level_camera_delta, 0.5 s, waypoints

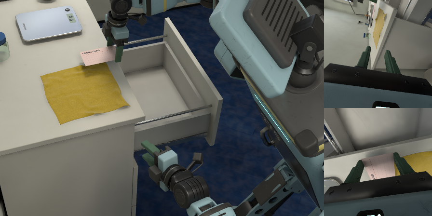R -90 1198 1457, -8 100 -3, 38 1 -92, 75. L 32 1165 985, -55 21 81, 12 98 -17, 36. Camera 2064, 5 71 70, 100 -6 0

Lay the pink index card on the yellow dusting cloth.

R498492374500498499497 L500500500500500500500
